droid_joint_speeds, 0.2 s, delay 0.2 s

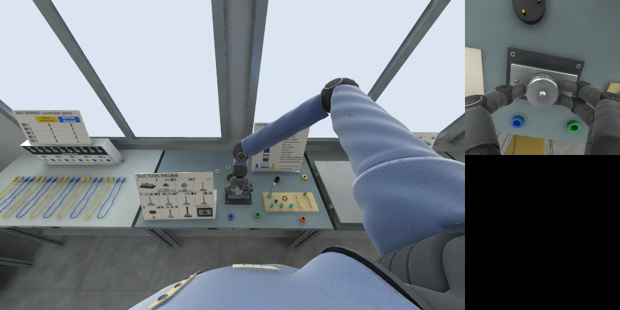R joints 86 27 -130 109 -51 -16 -100, 595 -127 55, 1 0 -100, -5 -100 0, 58, tips 0 -41 165, 15 40 167, -15 39 167. Torso joints 931. Base. Head -9 48. Camera 129 -16 945, 66 -10 -74, -16 -99 0

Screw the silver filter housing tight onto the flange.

[0.17, -0.17, -0.28, 0.02, 0.22, 0.09, -1.80, 0.69, 0.000, 0.025, -0.035, 0.000, -0.025, -0.033, 0.000, -0.027, -0.033, 0.006, 0.000, 0.000, 0.00, 0.00, 0.00]
